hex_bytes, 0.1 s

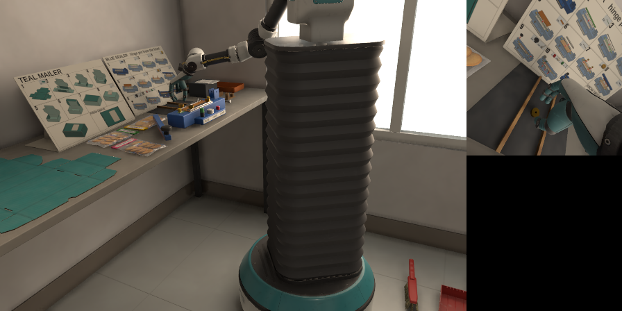R -280 449 1827, 1 100 0, -90 0 44, 37, tips 15 21 124, 24 73 125, 6 73 125, -10 40 66, -22 39 60. Base. Camera 1277, -2 38 92, 100 5 0

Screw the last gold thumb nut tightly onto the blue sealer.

7FB7E184D8008008009D2800800800800800800800800800800800800800800800800800800
